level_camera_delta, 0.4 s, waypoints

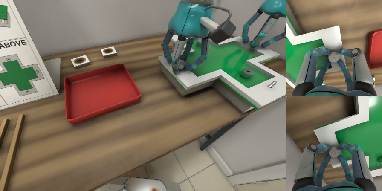R 351 173 369, -1 100 1, -77 -1 63, 32, tips 0 -23 122, 22 0 122, 0 23 123, -22 0 122. L 93 175 258, 0 100 0, -56 0 -83, 32, tips 0 23 122, 23 0 122, 0 -22 122, -22 0 122. Base. Head 5 49. Camera 242, 0 76 65, 100 0 0

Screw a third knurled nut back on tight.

R500500500500500500510t500496501i505500501m500505500r495500501 L500500500500500500510t500504501i504500500m500495500r495500501 B500500500
